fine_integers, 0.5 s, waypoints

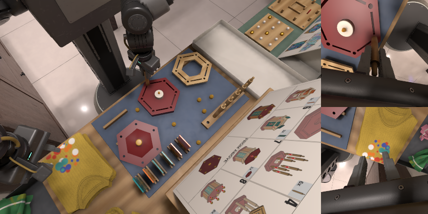R 440 -380 241, 0 0 -100, 57 -82 0, 31. L 347 14 114, 0 0 -100, -98 -18 0, 15. Base. Camera 666 -186 703, -28 23 -93, 67 74 -1
44049,-37960,24087,-29955,-9455,37,3119,34651,1428,11368,24043,-20146,-10,1469,0,0,0

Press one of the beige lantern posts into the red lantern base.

44133,-38035,24021,-29962,-9494,65,3119,34620,1423,10502,24142,-20108,28,17,13,0,6
